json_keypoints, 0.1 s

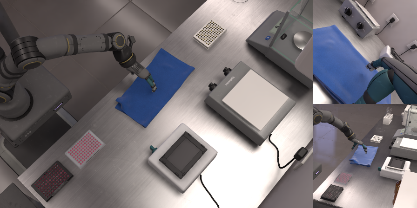R 379 398 937, 7 0 -100, 100 7 7, 81, tips 13 -16 100, 17 93 103, 3 96 102. Camera 862 -77 2295, -26 30 -92, 74 67 1
{"arm": {"points": [370.2, 398.3, 1056.8, 328.8, 395.1, 933.5, 428.9, 401.9, 940.8], "thumb": [12.8, -16.1, 100.2], "index": [17.4, 92.9, 102.6], "middle": [3.5, 95.6, 102.1]}}

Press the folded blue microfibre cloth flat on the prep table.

{"arm": {"points": [369.2, 398.6, 1053.1, 329.7, 395.8, 929.1, 429.7, 402.6, 937.9], "thumb": [12.9, -16.2, 100.5], "index": [17.5, 96.3, 100.7], "middle": [3.8, 95.3, 101.6]}}
